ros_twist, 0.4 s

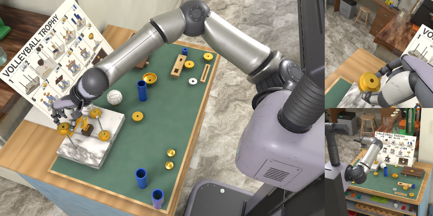R 615 84 180, 2 37 -93, 100 -4 0, 20, tips 14 17 105, 13 60 105, 5 37 53, -8 36 47. Base. Camera 207 372 866, 19 -53 -83, -94 -33 -1

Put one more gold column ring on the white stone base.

twist: {linear: {x: 0.000, y: -0.001, z: -0.024}, angular: {x: 0.00, y: 0.00, z: -0.28}}
gripper: {position: 0.005}
thumb: {thumb_x: -0.002, thumb_y: 0.001, thumb_z: -0.001}
index: {index_x: 0.000, index_y: 0.000, index_z: 0.000}
middle: {middle_x: 0.000, middle_y: 0.000, middle_z: 0.000}
ring: {ring_x: 0.000, ring_y: 0.000, ring_z: 0.000}
cmd_vel: {linear: {x: 0.000, y: 0.000}, angular: {z: 0.000}}
